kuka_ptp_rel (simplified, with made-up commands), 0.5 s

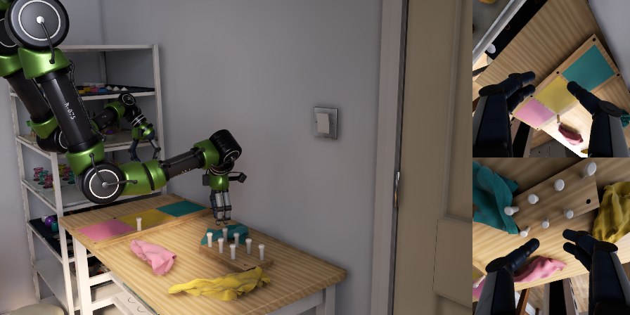R joints 8 10 93 40 -94 106, 545 -212 917, 0 1 -100, -30 -95 -1, 36, tips 0 -27 146, 12 26 147, -12 26 147. L joints 24 23 87 -143 92 -62, 602 381 983, 0 0 -100, 70 -71 0, 50, tips 0 34 145, 12 -33 146, -12 -33 146. Torso joints 721. Base. Camera -204 -1303 1383, 59 78 -21, 80 -60 -3

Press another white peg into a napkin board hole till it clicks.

R: PTP_REL {A1 3.61, A2 2.11, A3 -8.87, A4 -0.08, A5 3.65, A6 -5.62}
R: GRIP(36.2)
L: GRIP(50.1)
